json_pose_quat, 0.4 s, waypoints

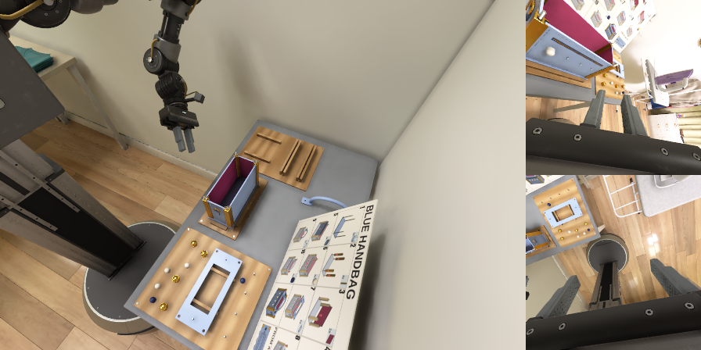R 336 -154 516, 0 0 -100, 0 -100 0, 110. L 233 348 185, 71 -58 -39, -17 -69 71, 26. Camera 676 56 735, -29 50 -82, 85 53 2
{"right": {"position": [0.336, -0.154, 0.516], "rotation": [0.001, 1.000, -0.001, 0.000], "gripper": 0.110}, "left": {"position": [0.233, 0.348, 0.185], "rotation": [0.387, 0.831, 0.081, 0.392], "gripper": 0.026}}

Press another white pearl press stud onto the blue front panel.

{"left": {"position": [0.238, 0.292, 0.188], "rotation": [0.346, 0.868, -0.242, 0.262]}}
